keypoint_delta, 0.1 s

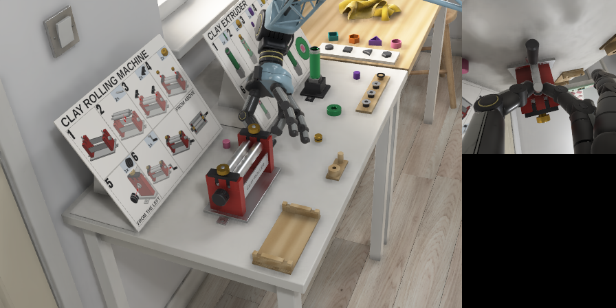R 0 843 1219, -17 64 -75, 88 -25 -41, 9, tips 0 -19 175, 30 95 176, 0 13 176, -30 95 176. Base. Camera 917, -6 59 80, 100 9 0

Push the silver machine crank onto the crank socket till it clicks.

R499499497508498496492502504t500519492i500500500m500471485 B500500500
